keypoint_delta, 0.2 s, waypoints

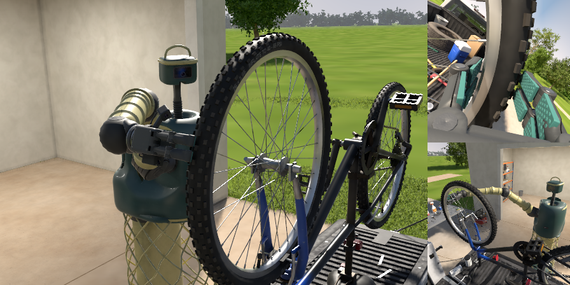R -39 241 866, 80 0 -60, -56 -35 -75, 60. Camera 1037, -1 25 97, 100 2 0

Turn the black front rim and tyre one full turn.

R509472511496503495504495505
